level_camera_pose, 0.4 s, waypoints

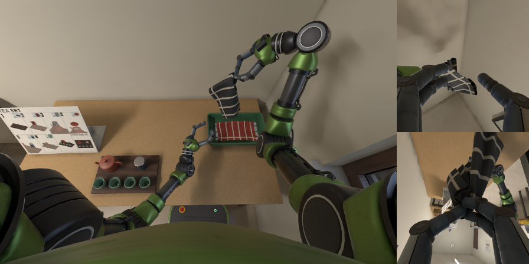R 143 403 468, -66 74 -13, 36 16 -92, 0, tips 0 -4 140, 12 8 144, -12 7 144. L 46 679 396, 70 -44 56, -62 1 79, 46, tips 0 32 145, 12 -31 147, -12 -31 147. Base. Camera 1655, 0 88 48, 100 0 0
R536601367434574487536516408000t500500500i500500500m500500500 L512670349570456556438501579046t500500500i500500500m500500500 B500500500

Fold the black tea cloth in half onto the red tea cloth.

R538601368t500518489i500482491m500484492 L516668350571450550443501582047
